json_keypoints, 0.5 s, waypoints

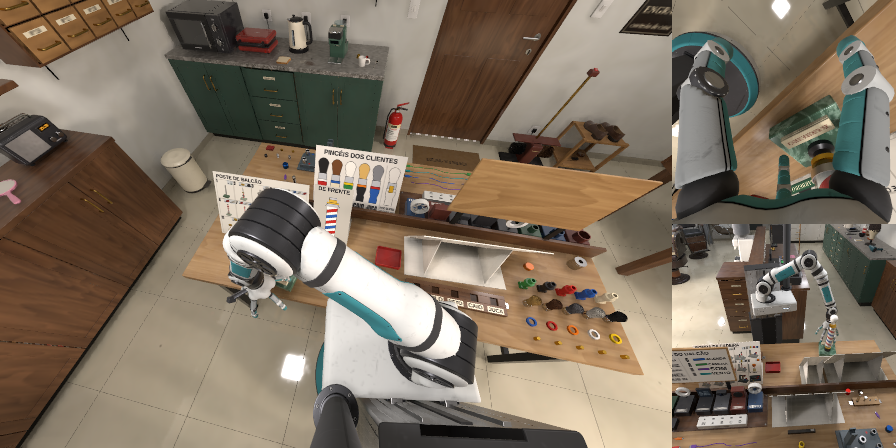R 253 464 62, 5 -1 -100, 94 -33 5, 158, tips 0 -90 146, 88 -28 145, 52 71 147, -53 73 146, -87 -28 146. Base. Camera 11 193 936, 54 2 -84, 3 -100 0
{"arm": {"points": [247.6, 465.1, 181.6, 169.1, 493.0, 57.5, 337.1, 434.4, 65.9], "thumb": [0.0, -90.4, 146.1], "index": [87.8, -28.4, 145.5], "middle": [52.0, 71.4, 146.6], "ring": [-53.1, 73.3, 145.7], "little": [-86.5, -28.1, 145.8]}, "base": [0.0, 0.0, 0.000]}

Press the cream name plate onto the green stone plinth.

{"arm": {"points": [257.8, 461.9, 182.4, 189.1, 486.4, 58.8, 337.6, 434.6, 66.3], "thumb": [0.0, -75.7, 146.7], "index": [71.2, -23.1, 147.0], "middle": [45.2, 61.8, 146.6], "ring": [-44.3, 60.8, 146.5], "little": [-72.5, -23.2, 146.7]}, "base": [0.0, -0.2, 0.000]}
